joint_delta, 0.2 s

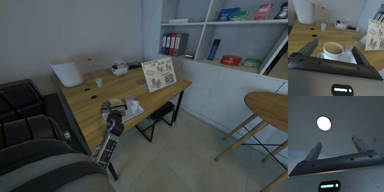R joints 81 114 -5 112 -3 -22 -94, 83 -425 901, 23 -2 97, -50 -86 10, 97. L joints -17 -3 22 126 -54 -41 -125, 360 485 164, 58 81 -8, 82 -58 0, 110. Torso joints 396. Base. Head 38 35. Camera 109 54 536, 65 50 -57, 62 -79 0

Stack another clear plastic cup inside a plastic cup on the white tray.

L501506498510512489488500
